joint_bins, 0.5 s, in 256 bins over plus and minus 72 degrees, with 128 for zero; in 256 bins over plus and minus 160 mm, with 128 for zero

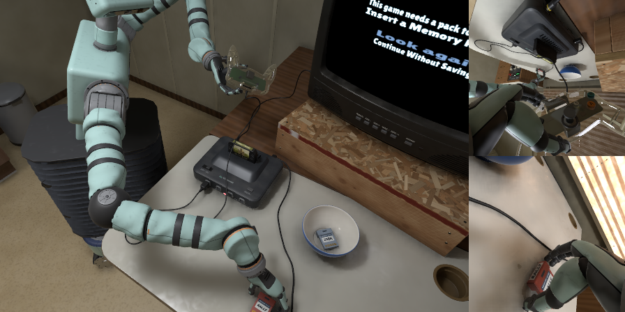R joints 1 85 12 73 75 -67 53, 449 -739 14, -14 -14 -98, 71 -71 0, 64, tips 12 1 104, 18 78 105, 4 78 105. L joints 136 39 -105 115 -13 -38 20, 511 -179 273, 72 -63 31, 38 72 58, 64, tips 13 -2 105, 18 -79 105, 3 -79 105. Torso joints 103. Camera 318 -981 806, 14 67 -73, 98 -21 0

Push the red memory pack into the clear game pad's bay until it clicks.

128 128 128 128 128 128 128 131 128 139 128 128 119 128 128 118 128 128 128 128 128 128 128 128 155 128 128 128 128 128 128 128 128 128 128
